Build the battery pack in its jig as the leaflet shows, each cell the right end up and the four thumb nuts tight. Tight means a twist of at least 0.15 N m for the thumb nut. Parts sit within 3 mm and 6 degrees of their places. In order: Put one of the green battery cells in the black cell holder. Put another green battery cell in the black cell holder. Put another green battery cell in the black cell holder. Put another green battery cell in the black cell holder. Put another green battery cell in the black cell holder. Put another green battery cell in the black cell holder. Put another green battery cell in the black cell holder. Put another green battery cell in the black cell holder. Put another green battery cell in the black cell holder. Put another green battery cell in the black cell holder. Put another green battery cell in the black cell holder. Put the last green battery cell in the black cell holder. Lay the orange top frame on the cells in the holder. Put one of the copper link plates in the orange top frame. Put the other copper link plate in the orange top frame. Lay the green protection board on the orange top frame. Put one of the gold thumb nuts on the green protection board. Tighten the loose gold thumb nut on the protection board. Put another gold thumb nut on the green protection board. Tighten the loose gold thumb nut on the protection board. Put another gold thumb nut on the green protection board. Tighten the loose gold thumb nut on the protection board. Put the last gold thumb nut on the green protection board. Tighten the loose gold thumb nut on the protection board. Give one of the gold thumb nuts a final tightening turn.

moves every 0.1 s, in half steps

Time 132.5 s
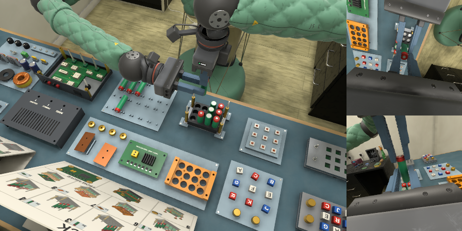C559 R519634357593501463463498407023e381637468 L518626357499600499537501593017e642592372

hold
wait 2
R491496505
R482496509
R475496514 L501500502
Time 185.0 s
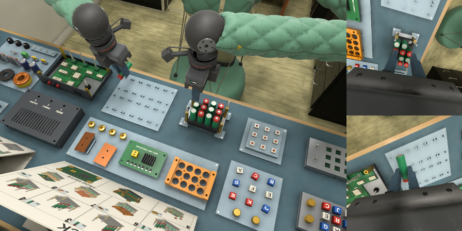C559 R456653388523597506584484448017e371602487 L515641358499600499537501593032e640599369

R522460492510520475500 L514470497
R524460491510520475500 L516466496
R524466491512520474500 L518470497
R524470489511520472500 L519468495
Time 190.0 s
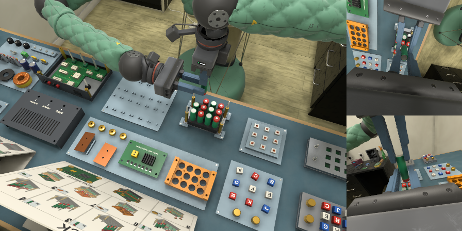C559 R519634357593501463463499407023e382643468 L518626357499600499537501593017e641591371

hold
R491498505
R482498509
R475496514e491510516
R471496515
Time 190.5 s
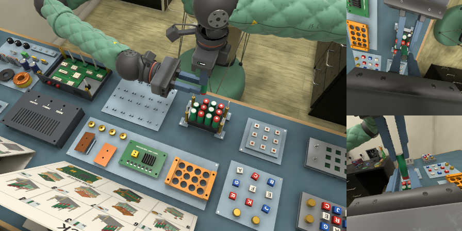C559 R516634358593501462462499407023e380644471 L518626357499600499537501593017e641592371

R468500518503500507500
R468504516506500517500
R468502512508500522500 L500498506
R468504506510500526540 L501500508
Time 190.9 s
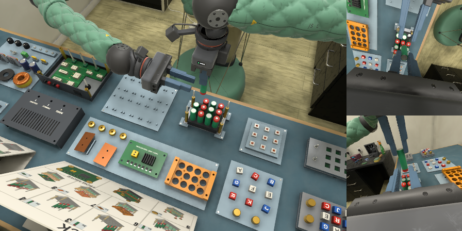C559 R509635361592511463463499407023e375633476 L518626357499600499537501593017e641592371

R467506502511500528540e495400504 L500502513
R465506498511500530540 L499504515e492506496
R463506497513500529534e506404498 L498504518
R460512496514500531500 L496510518
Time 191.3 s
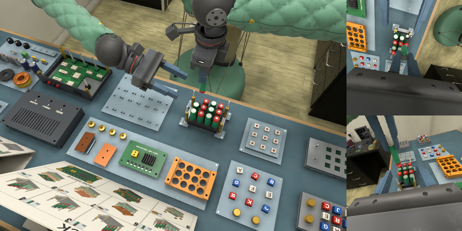C559 R502637361588532464463499407063e374612478 L518628360500600499537501593017e641592371

R460500491512500532500 L496502517
R461506493512500532500 L498508518
R460506489514500531500 L499508513
R459506488514500533500 L500508511
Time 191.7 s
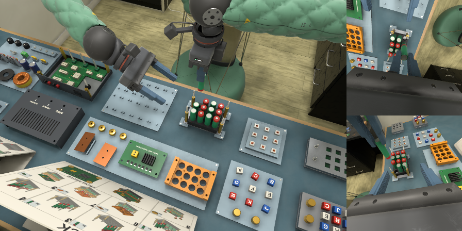C559 R493638358578553468463499407078e377593478 L517629363500600499537501593017e641592371

R459506488513500534500e537426478 L500512506
R459506488513500534500 L501516504
R458506486513500534500 L501522504
R458506486515502535500 L501526502
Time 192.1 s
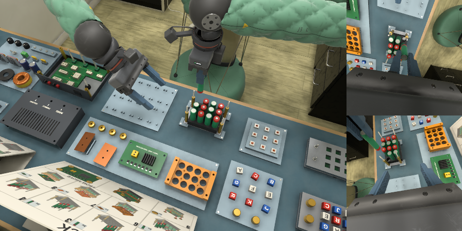C559 R484640355564573474464499407078e384578476 L517633364499600499537501593017e641594371

R456506485513502536500 L499530503
R458504486513500534500 L501528502
R458506486514500531500 L501528502
R458504486514500531500 L499528503
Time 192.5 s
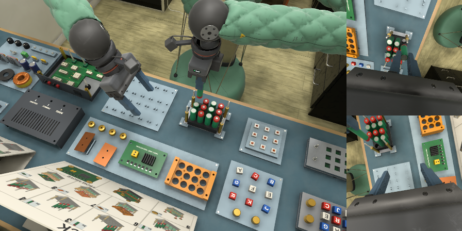C559 R475642352544588482463499407078e392567471 L517640363499600499537501593017e642598370

R459508481512500532500e554468456 L499528503
R459512475512500532500 L499528503e494516496
R457516471511500530500 L501524502
R454516468511500528500 L501520502
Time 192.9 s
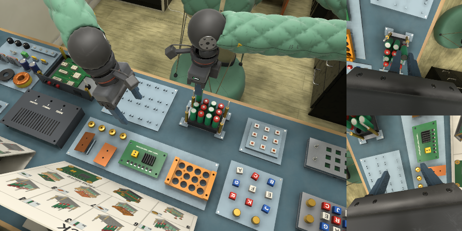C559 R466644346524597490464500407078e402560464 L517646363499600499537501593017e642600370

R451518467511500528500 L501522502
R453522466510502526500 L501518502
R454524464509500524500e535534440 L501512502
R454526464508500521500e527548441 L499508503
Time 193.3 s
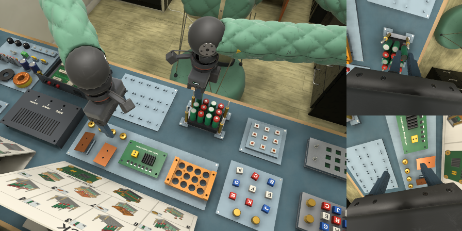C559 R456649338506600497463500407078e410560455 L517651363499600499537501593017e642602369

R456526463505500513500 L496506501
R460522466 L497504503
R465518468499500503500 L499500503
R471516473
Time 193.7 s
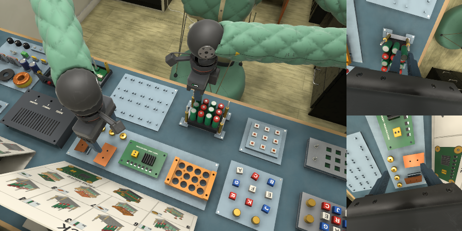C559 R448654330500600500463500407078e413567449 L516652363499600499537501593017e642603369

R479512478 L501498502
R481510484
R488504492 L499498503
hold
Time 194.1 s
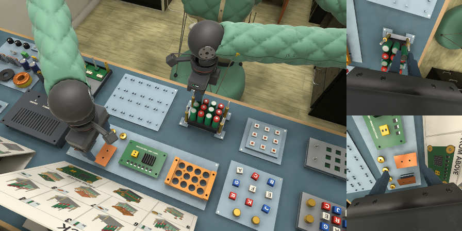C559 R444657326500600500463500407078e413570447 L517653363499600499537501593017e642603369

hold
hold
hold
hold
R497498503
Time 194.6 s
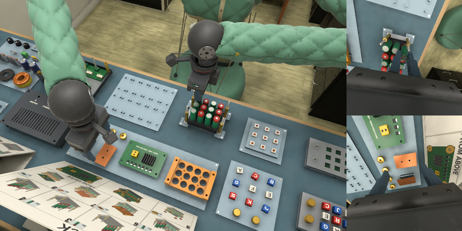C559 R444657326499600499463499407078e414570447 L517653363499600499537501593017e642603369

L497496503
hold
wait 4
L499498503
hold
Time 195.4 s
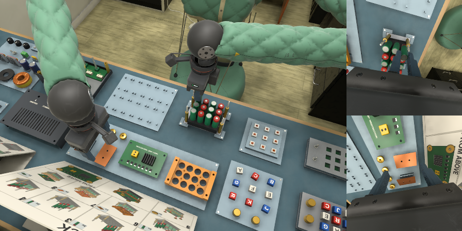C559 R444657326499600499463499407078e413570447 L516653363499600499537501593017e642603369

L500500504
L500502504
L499504503
L499504503
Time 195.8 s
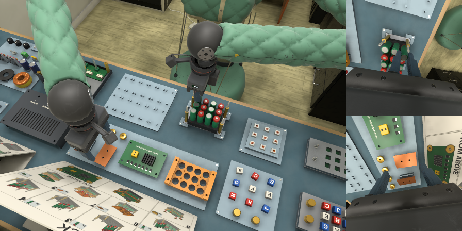C559 R444657326499600499463499407078e413570447 L516654363499600499537501593017e642604369

L499502503
L499500503
L499500503
hold
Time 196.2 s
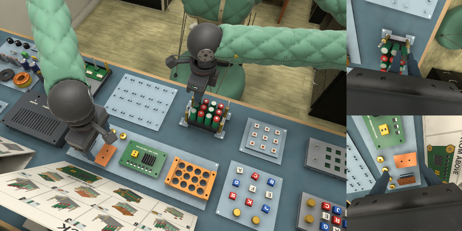C559 R444657326499600499463499407078e413570447 L516655363499600499537501593017e642604369

hold
hold
L499496503500500500514
L499496503500500500507
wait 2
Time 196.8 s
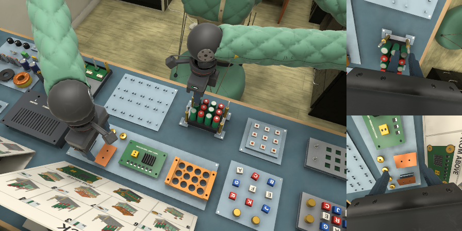C559 R444657326499600499463499407078e413570447 L516655363499600499537501593024e642604369

hold
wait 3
L501486504
L501476504
L499466503
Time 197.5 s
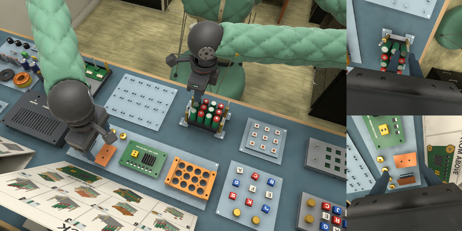C559 R444657326499600500463499407078e413570447 L517653364499600499537501593024e642603369

L499464503
L499466503
L500472500500500500540
L498484490500500500540e489496498
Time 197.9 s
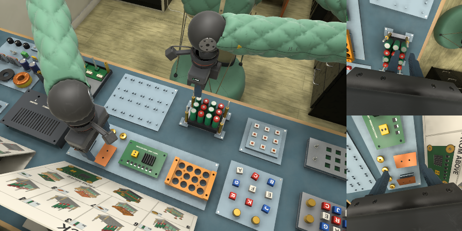C559 R444657326499600499463499407078e413571447 L517646363499600499537501593025e642601370

L496492478500500500540
L493496464500502500540
L494498455500502500533
L493498447
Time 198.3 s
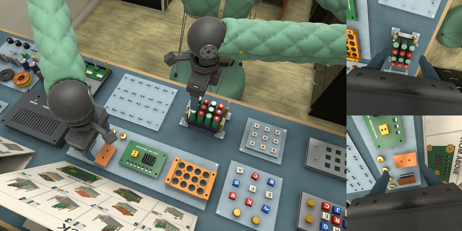C559 R444657326499600499463499407078e413571447 L516646356499600500538501592089e641601369

L491498441
R499496503 L490498438
L488500434e469506492
L490502433
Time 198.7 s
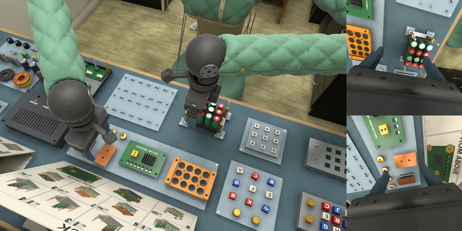C559 R444657326499600499463499407078e413571447 L514646343499600500538500592097e637601368

L490500433
L490498438
L491498441498502501500
L490506440e462510491
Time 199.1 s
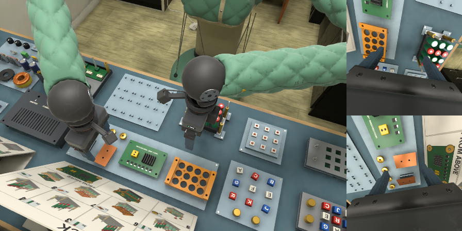C559 R444657326499600499463499407078e413571447 L512647329499600500539500592097e633602367

L490516440
L488522438
L489528436
L489530436
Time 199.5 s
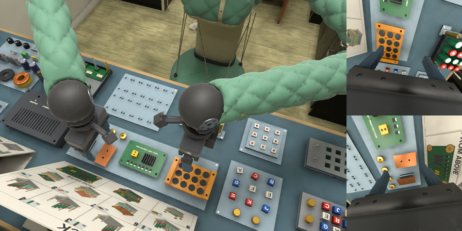C559 R444657326499600499463499407078e413571447 L510652315499600500539501592097e627605366

L490532446e456522491
L492530456
L494528468
L496528484
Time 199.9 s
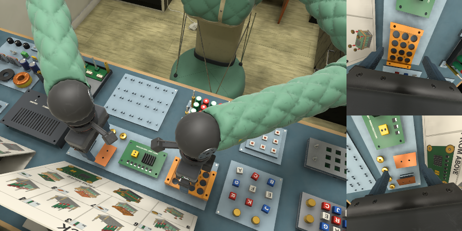C559 R444657326499600499463499407078e413570447 L509659305499600500539501592097e622608364

L499528496
L499528503
L499526503
L499524503
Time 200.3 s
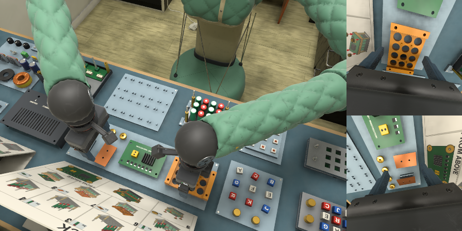C559 R444657326499600499463499407078e413570447 L508665304499600499539501592097e621611364

L499522503
L500516504
L500510504e482510498
Re510518481 L501502502
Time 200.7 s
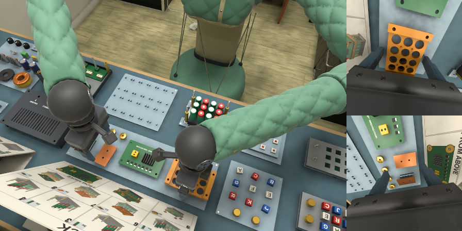C559 R444657326499600499463499407078e413571447 L508670304499600499539501592097e622613364

Le482508496
L499494503
hold
hold
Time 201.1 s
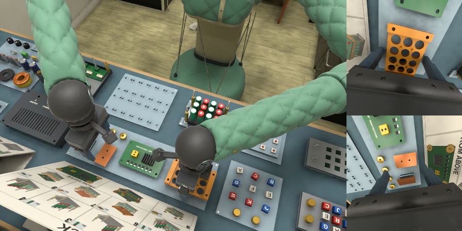C559 R444657326499600499463499407078e414570447 L509670304499600499539501592097e622613364

hold
L501496502500500500460
L501496502500500500460
L499496503500500500460
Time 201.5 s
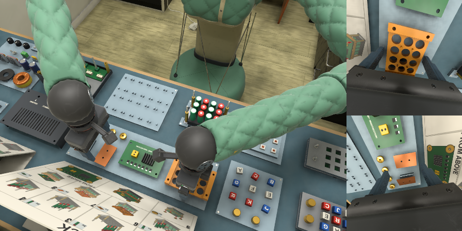C559 R444657326499600499463499407078e414570447 L509670304499600499539501592087e622613364

hold
L499496503499500498460
L501496502499500498490
L499496503500500500490
L501498502500500500490
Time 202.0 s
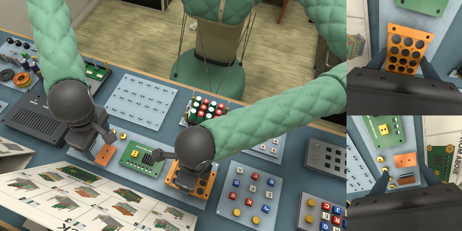C559 R444657326499600499463499407078e414570447 L508670304499600499539501592079e621613364

hold
hold
L500496504
hold
L499496503
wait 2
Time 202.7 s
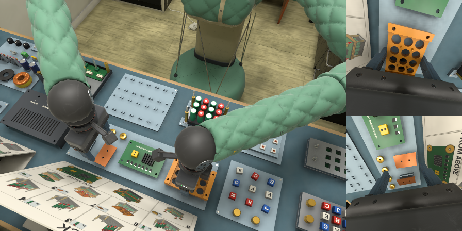C559 R444657326499600499463499407078e414570447 L509670304499600499539501592079e621613364

hold
L499490503
L499482503
L499472503
L500468504
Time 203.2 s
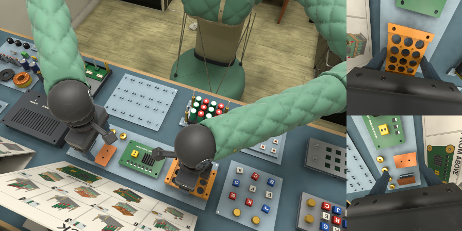C559 R444657326499600500463499407078e414570447 L509667304500600499539501592079e621612364

L500464504
L500462504
L501458515
L503458526e496486501
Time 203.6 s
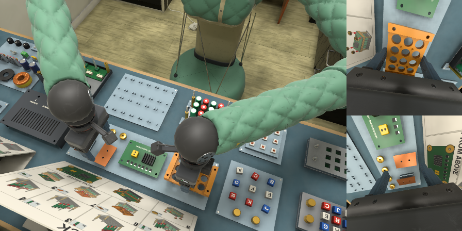C559 R444657326499600499463499407078e414570447 L509660305499600499539501592079e622609364

L508456538
L509452546
L511454553
L513456557
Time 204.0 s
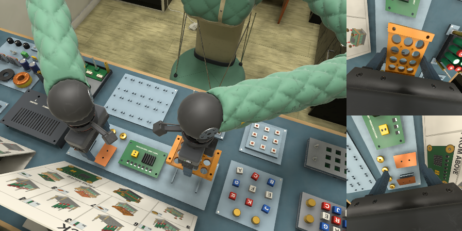C559 R444657326499600499463499407078e414570447 L511652314499600499539501592079e627604366

L515464556
L515470558e517492504
L518482559
L519490561
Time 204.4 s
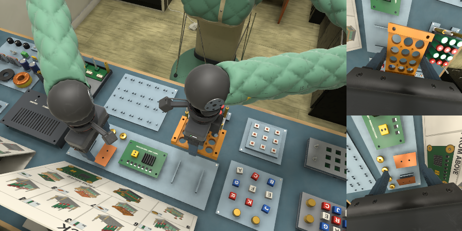C559 R444657326499600500463499407078e414570447 L514646326499600499539501592079e634602367

L520496565
L521496567500498500500e523504504
L521498567
L521496567
